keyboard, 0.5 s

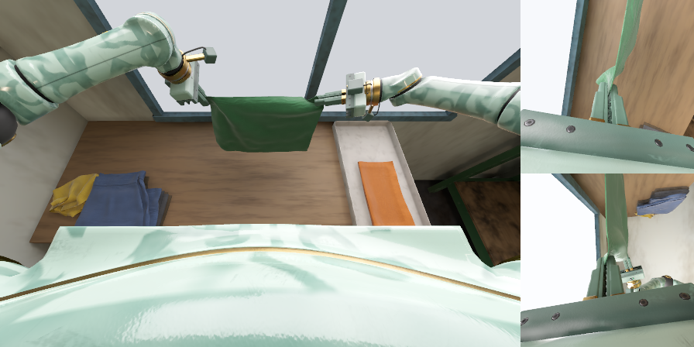R 176 420 445, -91 38 18, -13 17 -98, 2. L -162 415 437, 21 94 25, 2 26 -97, 2. Base. Head 0 64. Camera 1557, 0 90 44, 100 0 0

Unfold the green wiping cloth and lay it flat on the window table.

L> x2
